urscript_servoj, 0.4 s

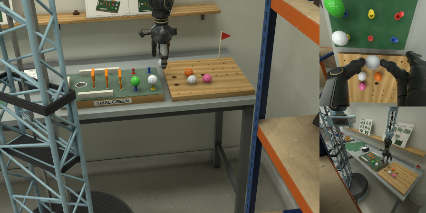R joints 14 70 0 111 -5 -2 -48, 563 -124 102, 1 0 -100, 78 63 1, 38, tips 0 -32 176, 30 99 175, 0 29 177, -30 95 176. Torso joints 894. Base. Camera -860 -1033 832, 73 48 -50, 53 -85 -3
servoj([0.2431, 1.2208, -0.0005, 1.9426, -0.0946, -0.0277, -0.8297])
rq_move(192)
set_thumb([0.000, -0.032, 0.176])
set_index([0.030, 0.099, 0.175])
set_middle([0.000, 0.029, 0.177])
set_ring([-0.030, 0.095, 0.176])
set_torso([0.894])
set_base([0.000, 0.000, 0.0000])

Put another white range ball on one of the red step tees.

servoj([0.1807, 1.2606, -0.0080, 2.0226, -0.0676, -0.1420, -0.7976])
rq_move(217)
set_thumb([0.000, -0.024, 0.174])
set_index([0.030, 0.096, 0.176])
set_middle([0.000, 0.017, 0.174])
set_ring([-0.030, 0.094, 0.176])
set_base([0.000, 0.000, -0.0001])
